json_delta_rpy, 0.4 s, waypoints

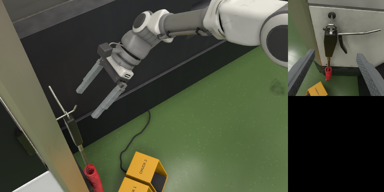R 684 -258 774, 56 50 -66, 68 -74 1, 80. Camera 470 142 1393, 10 -58 -81, -98 -18 1

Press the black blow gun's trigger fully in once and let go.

{"arm": {"position": {"x": 27.7, "y": 27.1, "z": -46.0}, "rotation": {"roll": -2.4, "pitch": 2.7, "yaw": 0.5}}}
